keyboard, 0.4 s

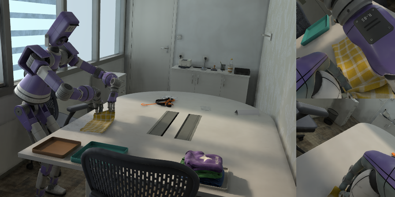R -360 733 2246, 0 100 3, 14 -3 99, 0, tips 16 42 121, 21 56 124, 4 58 124, -13 55 122. L -252 699 2225, 1 100 6, 12 -6 99, 0, tips 16 -41 122, 21 -56 125, 4 -56 124, -12 -53 122. Base. Camera 782, 1 26 97, 100 -6 0

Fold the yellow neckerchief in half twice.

R> f1 x1 thumb 1 2 0 index 0 -2 0 middle 0 -1 0 ring 0 -1 0 L> a1 r7 s3
